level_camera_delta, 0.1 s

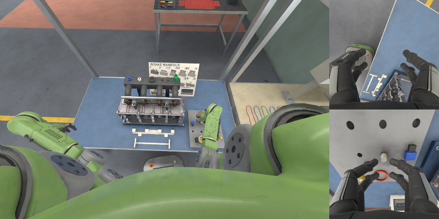R 304 886 356, 1 99 17, -100 0 4, 24, tips 19 -20 147, 18 20 147, -18 20 147, -18 -20 147. L -554 697 163, 1 100 0, -32 0 95, 84, tips 18 50 146, 18 -50 147, -18 -50 147, -18 50 147. Base. Camera 934, 0 89 45, 100 0 0

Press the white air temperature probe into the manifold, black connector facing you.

R500512501500500500501t500500500i500500501m500500501r500500500 L500500500500500500501t500500500i500500500m500500500r500500500 B500500500
